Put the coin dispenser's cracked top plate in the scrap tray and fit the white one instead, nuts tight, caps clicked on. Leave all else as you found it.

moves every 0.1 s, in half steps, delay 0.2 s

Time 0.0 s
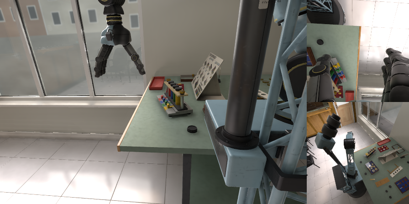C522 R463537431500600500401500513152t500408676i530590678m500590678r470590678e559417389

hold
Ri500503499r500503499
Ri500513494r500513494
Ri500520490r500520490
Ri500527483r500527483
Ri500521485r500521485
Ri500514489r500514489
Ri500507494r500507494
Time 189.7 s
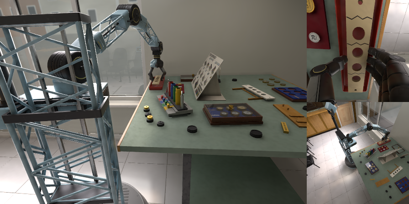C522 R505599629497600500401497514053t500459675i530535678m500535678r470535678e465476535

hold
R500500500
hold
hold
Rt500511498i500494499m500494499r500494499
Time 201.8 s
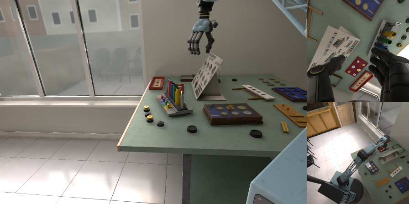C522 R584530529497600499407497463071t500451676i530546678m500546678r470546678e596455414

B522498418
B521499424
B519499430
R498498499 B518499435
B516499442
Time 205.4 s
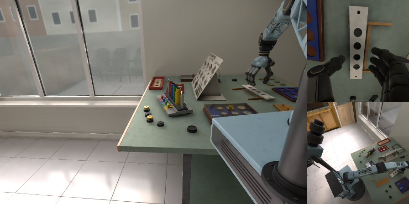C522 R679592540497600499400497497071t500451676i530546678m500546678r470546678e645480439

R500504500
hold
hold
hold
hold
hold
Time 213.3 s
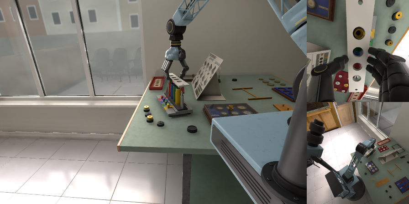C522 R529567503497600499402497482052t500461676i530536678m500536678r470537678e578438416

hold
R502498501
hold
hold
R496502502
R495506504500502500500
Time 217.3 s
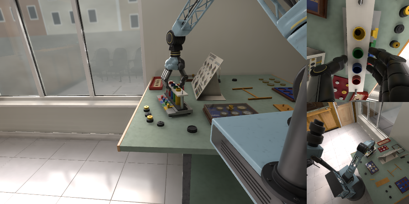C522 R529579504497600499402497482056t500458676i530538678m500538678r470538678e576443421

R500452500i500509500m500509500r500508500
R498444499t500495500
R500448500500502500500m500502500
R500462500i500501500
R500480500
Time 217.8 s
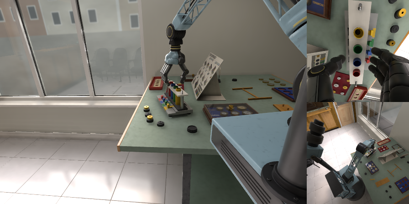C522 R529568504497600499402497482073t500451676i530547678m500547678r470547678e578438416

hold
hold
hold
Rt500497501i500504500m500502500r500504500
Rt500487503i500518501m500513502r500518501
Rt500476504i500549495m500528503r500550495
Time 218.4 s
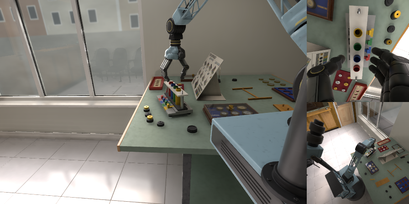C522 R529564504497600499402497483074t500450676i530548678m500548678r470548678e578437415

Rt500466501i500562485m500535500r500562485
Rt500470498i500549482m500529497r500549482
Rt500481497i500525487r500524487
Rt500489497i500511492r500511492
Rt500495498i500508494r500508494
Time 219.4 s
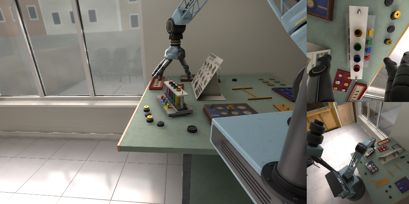C522 R529563503497600499402497483152t500410676i530624658m500588678r470624657e578435413

R502478418t500509499m500490499
R495488402t500508499m500490499
R485502396t500507499m500490499
R475512397t500506500m500490500
R465522402497498501500t500507500m500489501
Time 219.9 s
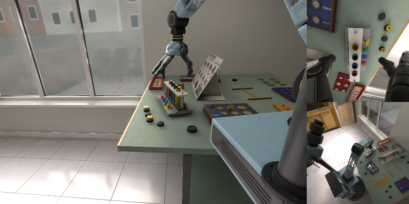C522 R529557483497600500402497483123t500424676i530623659m500571678r470624657e580424397

R457532407t500508500m500489501
R450542414t500509500m500488500
R443548421t500509500m500489500
R444558431t500509500m500489497
R449570442t500509500m500489492
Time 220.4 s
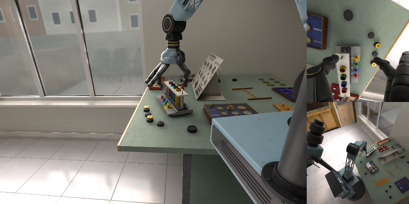C522 R518565457497600499402496482096t500434676i530623659m500554678r470624657e575421389

R456582453t500509500m500489488
R462588466t500509500m500490485
R472586477t500509499m500490490
R482576487t500510495m500490495
R492558495t500511490m500490499
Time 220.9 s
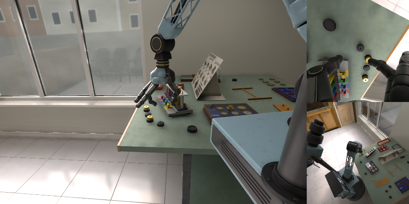C522 R505589444497600499402497482063t500448676i530623659m500534662r470625657e562429398

R497540501t500511485m500494499
R502524501t500510486m500494499
Rt500509491
R500500500t500508496m500497500
Rt500506499
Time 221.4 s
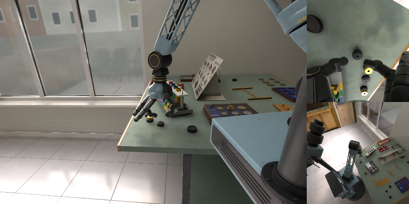C522 R504599443497600499402496482036t500464660i530623659m500524660r470625657e557434403

R500500500t500505501
Rt500506501
R500506500t500502500i500501499m500497499r500499501
R501516503t500505498i500499501m500492496r500495505
R501526503t500502500i500502498m500501500r500501500
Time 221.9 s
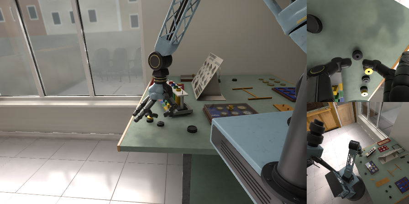C522 R504600443496600499402496482025t500473658i530623659m500521660r470624657e557434403

R500530500
R498526499r500502498
R498518499i500503497m500502501
R500512500
Rr500503497
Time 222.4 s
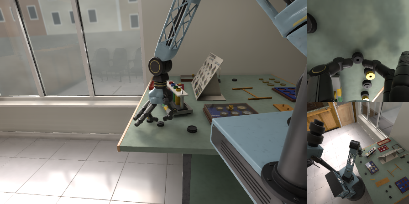C522 R503606443496600499402496482023t500475658i530622659m500522660r470623659e554438406

Ri500504496r500503497
hold
hold
Rt500504500i500503498m500497500r500502498
Rt500505500m500495500
Rt500505500m500495500
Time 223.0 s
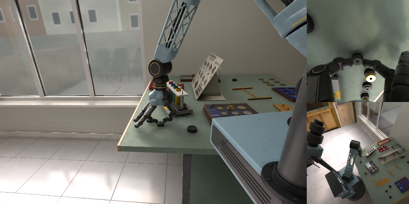C522 R503607443496600499402496482020t500477658i530623658m500521660r470622660e554439407

Rt500504500m500495500
Rt500499500m500499500
Rt500500499i500499501m500497498
Rt500502498i500494505m500494497r500499500
Rt500504497i500493506m500493496r500495504
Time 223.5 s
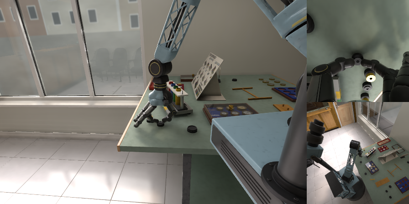C522 R503607443496600499402496482015t500479658i530624657m500518660r470621660e554439407

R500498500i500492506r500493506
R500494500t500505498i500492506m500492497r500494504
R500490500i500492506r500496503e501494491
R500486500i500492505r500496503e502492489
R500478500i500492505m500492496r500494503e509486489
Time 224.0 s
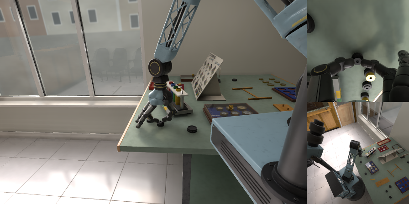C522 R503606443496600499402496482015t500479658i530613666m500517660r470611668e554438406

R502466501t500505497i500492505r500498501e517480485
R507448504i500492505r500499501e525472476
R509434508i500492504r500495503
R517424518i500493503r500495503
R530418528i500495502r500499501
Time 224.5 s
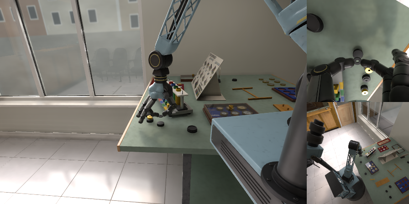C522 R504594444496600499402496482015t500479658i530601674m500517660r470606671e560432400

R542416538i500496502r500499500
R549422545r500500499
R558434554
R567442562499500497500r500497501
R573456560r500494503
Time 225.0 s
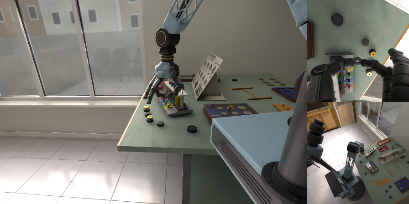C522 R516573455496600499402496482015t500479658i530594676m500517660r470603672e574423393

R574470559r500493503
R563494550
R545518538501500498500
R524530522
R509528508
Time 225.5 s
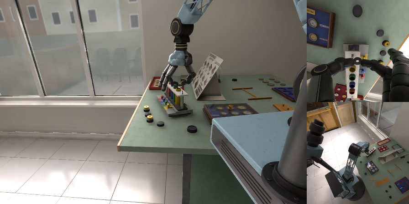C522 R533568470497600499402497482015t500479658i530594677m500517660r470595676e582423396

R504520500
hold
hold
hold
hold
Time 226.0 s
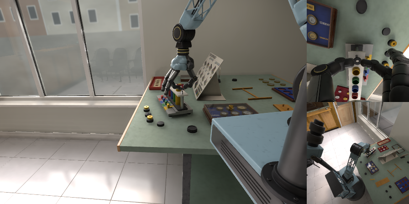C522 R534572471498600499402498482015t500479658i530594677m500517660r470595676e581425398

R500502500
R500506500
R501508498
R501508498
R501506498
R500506500
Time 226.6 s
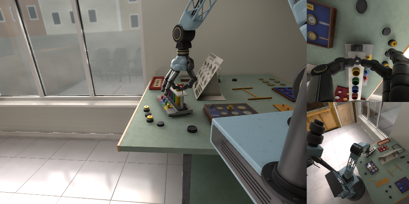C522 R534574471498600499402498482015t500479658i530594677m500517660r470595676e581425399

R500506500
R502506501
R500500500
hold
hold
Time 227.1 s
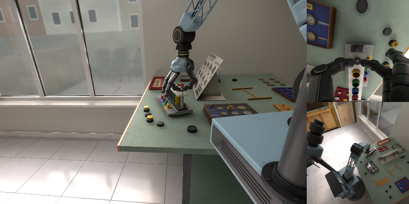C522 R535575471498600499402498482015t500479658i530594677m500517660r470595676e581426400

R500498500
hold
hold
R502502501
hold
R500502500
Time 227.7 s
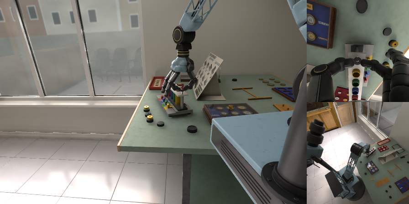C522 R535575471498600499402498482015t500479658i530594677m500517660r470595676e581426400

R498502499
R499502497
R502502497
hold
R504500500
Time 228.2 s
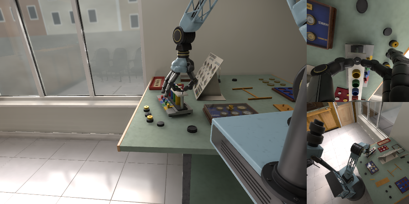C522 R535576470498600499402498482015t500479658i530594677m500517660r470595676e581426400

R503500502498502499500
R503500502
R502500504
R502500504
R501500503
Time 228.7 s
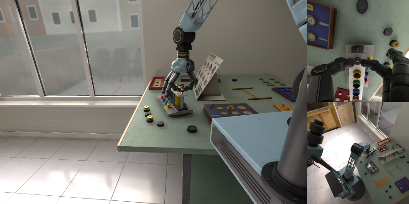C522 R535576471498600499402498483015t500479658i530594677m500517661r470595676e581426400

R499500502
R500500500
R501500498
hold
hold
hold
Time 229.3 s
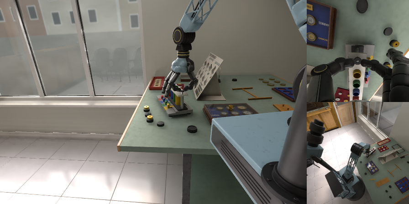C522 R535576471498600499402498483015t500479658i530594677m500517661r470595676e581426400

R500502500
R500504500
R498506499502498501500
R498508499
R500508500
R500508500
R500508500
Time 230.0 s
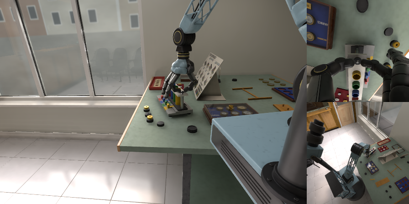C522 R535578471498600499402498482015t500479658i530594677m500517661r470595676e581427401

R501508498
hold
R500502500
hold
hold
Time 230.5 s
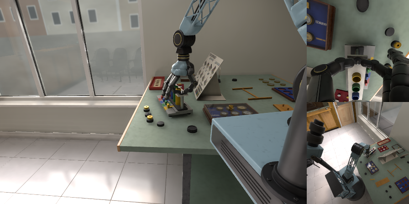C522 R535579470498600499402498482015t500479658i530594677m500517661r470595676e580427402

hold
Rt500502499m500495497
R500500500500498500500t500501500m500499500
R501500498500496500500t500499500m500501500
R501496498
R500480500t500498500m500502500
R497462501t500496500i500514493m500505500r500513493
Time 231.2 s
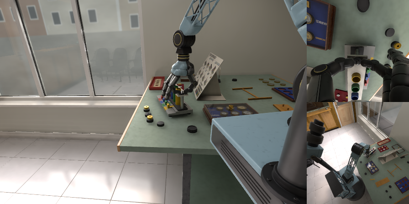C522 R535579470498600499402498480016t500479658i530594677m500518661r470595676e580427402

R477452499t500496500i500520489m500505500r500520489
R450456501i500519489r500520488
R421474502i500515489r500516489
R402496502i500511491r500510492
R395516502499502502500i500508493r500506495
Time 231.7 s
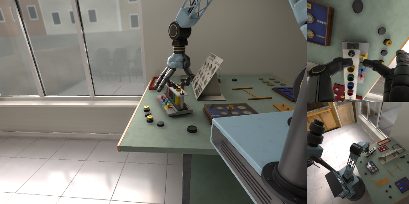C522 R525569470498600500402498480025t500475658i530616665m500523661r470618663e578425398

R396530500i500505496r500503497
R399546502i500503498r500502498
R405560504
R421574502501502503500
R439578499
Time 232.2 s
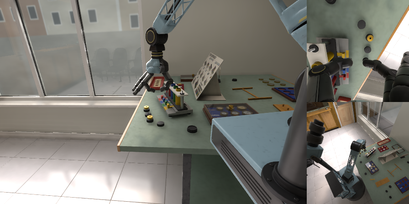C522 R497579471498600499402497481026t500474658i530625657m500523661r470624657e562436408

R464574501i500501499
R481566504
R494552501
R501534498
R501516498
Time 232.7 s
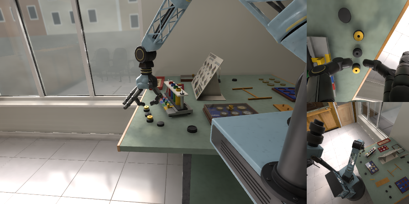C522 R487597471497600498402497482026t500474658i530623658m500523661r470624657e552448416

hold
hold
R503500499
hold
hold
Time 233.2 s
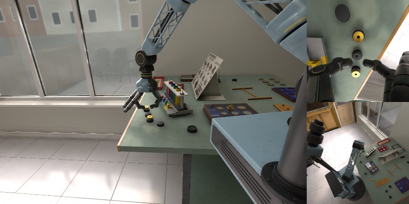C522 R487599471496600499402496482026t500474658i530623658m500523661r470624657e551449417

R500510500t500502500m500499499
R499522502
R499528502
R502526501
R503520499
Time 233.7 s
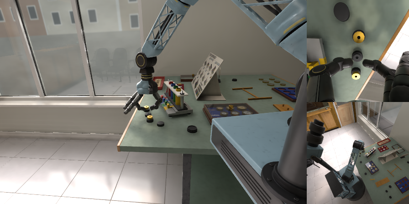C522 R487603471496600499402496482023t500476658i530623658m500523660r470624657e550451418

R503516499
R500508500
hold
hold
hold
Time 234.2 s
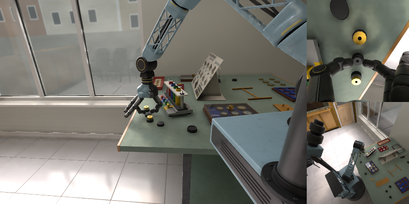C522 R487607471496600499402496482023t500476658i530623658m500523660r470624657e549453419

Rm500499500
Rt500504500m500495500
hold
Rt500504500m500495500
Rt500504500m500495500
Rt500499500m500499500
Rt500500499i500500499m500497498r500498501
Rt500502497i500497503m500494496r500493505
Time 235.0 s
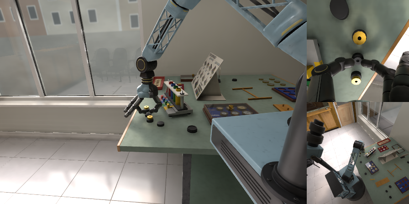C522 R487607471496600499402496482015t500479659i530623658m500518661r470624657e549453419

Rt500504497i500493506m500493496r500492506
R501496498i500492506r500493506
R501492498t500505498i500491507m500493497r500493505
R501490498i500493505r500492505
R500486500i500494504r500492505
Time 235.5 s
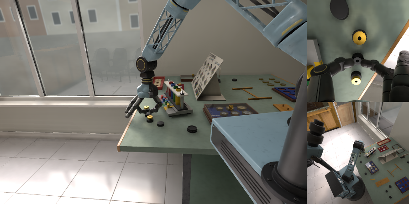C522 R487606471496600499402496482015t500479658i530615666m500517660r470616664e549452419

R501474503r500492505
R502460504i500496502r500494504
R506444509i500496502r500493504
R510432518i500495502r500493504
R516422534i500495503r500494504
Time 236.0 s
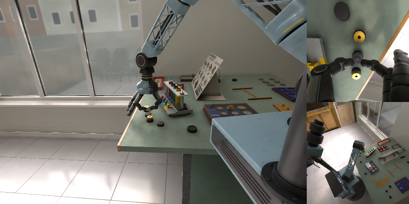C522 R487599472496600499402496482015t500479658i530606671m500517660r470604671e553448416

R526420549i500494503r500494503e528478489
R535424565
R539434570
R542442579i500497501r500499501
R545448583499500497500
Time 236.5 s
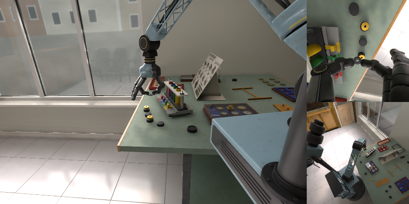C522 R494578484496600499402496482015t500479658i530598675m500517660r470595676e561442415

R545456585
R545464585
R547470587
R548474589
R549484590
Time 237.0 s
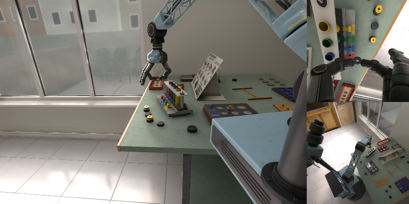C522 R506566507497600498402497482015t500479658i530595676m500517660r470595676e567447422

R549494590501500498500
R545504585
R539514577
R530528554
R521540530
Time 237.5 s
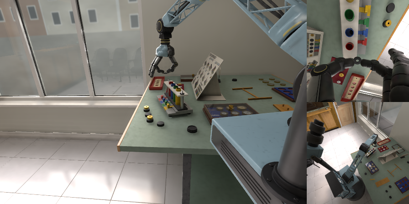C522 R519563531498600498402498482015t500479658i530596676m500517660r470595676e571461435

R510538511
R502528501
R498514499
hold
hold
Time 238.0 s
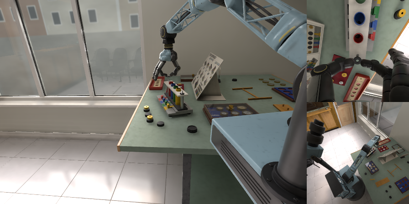C522 R522572537498600498402498482015t500479658i530595676m500517660r470595676e571467439

hold
R501502498
R503504499
R502506501
R500508500
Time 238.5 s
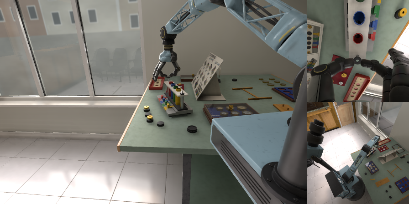C522 R522573537498600499402498482015t500479658i530596676m500517660r470595676e571466438

R500508500
R500506500
R500506500
R500506500
R500508500
